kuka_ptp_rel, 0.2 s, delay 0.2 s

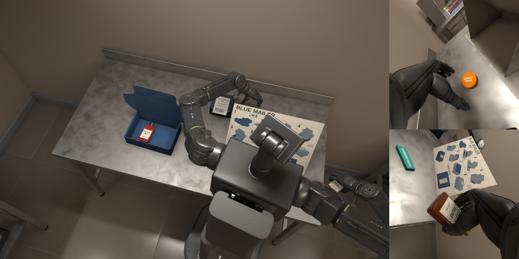R joints 55 112 -90 132 120 -24 -75, 302 -348 161, 19 -2 -98, 49 87 7, 51, tips 13 8 105, 18 72 105, 4 72 105, -11 72 102, -23 68 92. L joints 60 38 -69 72 95 -58 -50, 585 157 108, 0 0 -100, -33 95 0, 78, tips 13 6 105, 18 -84 105, 3 -84 105, -11 -85 102, -23 -83 88. Torso joints 782. Base. Camera -382 23 1444, 45 22 -87, 43 -90 0

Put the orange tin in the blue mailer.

R: PTP_REL {A1 0.02, A2 -0.03, A3 -0.01, A4 -0.05, A5 0.04, A6 -0.03, A7 -0.03}
R: GRIP(35.9)
L: PTP_REL {A1 -0.93, A2 -2.37, A3 -0.55, A4 -1.93, A5 -1.04, A6 1.55, A7 -0.12}
L: GRIP(78.0)
